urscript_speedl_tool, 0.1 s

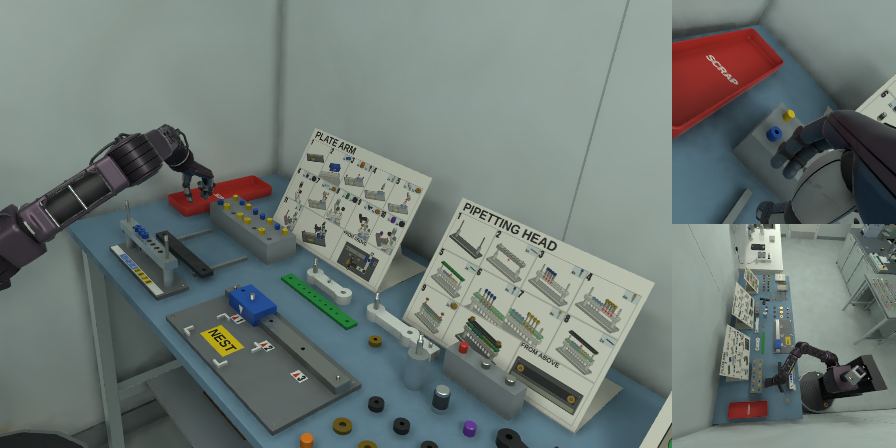R -316 689 1461, -1 100 0, 70 1 72, 28, tips 12 19 104, 20 60 105, 5 59 105, -8 34 54, -18 33 49. Base. Camera 800, 3 45 89, 100 -7 0

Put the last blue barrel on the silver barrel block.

speedl(in_tool([0.031, 0.204, 0.039, 0.01, 0.00, -0.11]), a=5)
rq_move(167)
set_thumb([0.000, 0.000, 0.000])
set_index([0.000, 0.000, 0.000])
set_middle([0.000, 0.000, 0.000])
set_ring([0.000, 0.000, 0.000])
set_little([0.000, 0.000, 0.000])
set_base([0.000, 0.000, 0.00])
